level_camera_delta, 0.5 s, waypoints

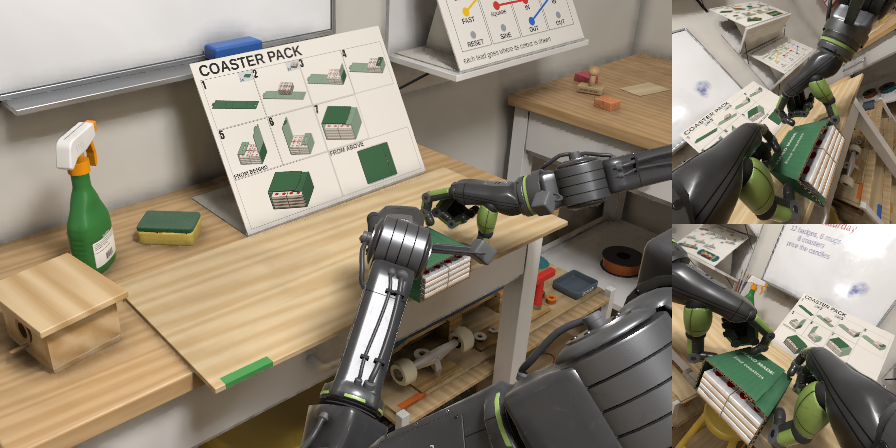R 161 563 1004, -50 86 5, -74 -46 49, 31, tips 15 15 107, 16 78 107, 6 44 74, -10 40 66, -21 39 60. L 98 561 939, 1 89 46, -8 46 -88, 30, tips 15 -16 107, 16 -78 108, 6 -43 74, -10 -40 66, -22 -39 60. Base. Camera 615, 0 47 88, 100 0 0

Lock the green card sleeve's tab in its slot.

R478500527500500500500t502500500i500500500m500500499r500500499l500500501 L479499530501501500501t501500499i500500500m500500500r500500500l500500500 B500500500
